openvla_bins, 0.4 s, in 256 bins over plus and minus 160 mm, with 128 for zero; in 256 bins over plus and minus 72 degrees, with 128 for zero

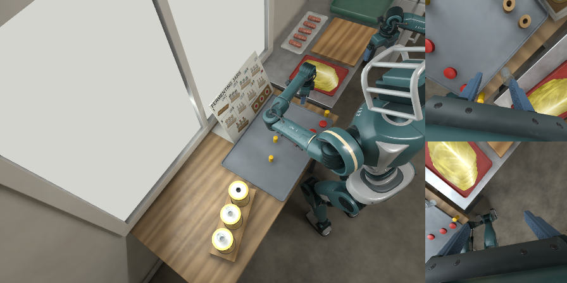R 792 -424 1371, 16 47 87, 93 -37 3, 110. L 477 -235 1513, 16 48 86, 17 -87 46, 56. Base. Camera 1400, -16 -47 -87

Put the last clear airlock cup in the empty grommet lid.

128 128 128 128 128 128 255 143 116 149 128 128 128 130 128 128 128
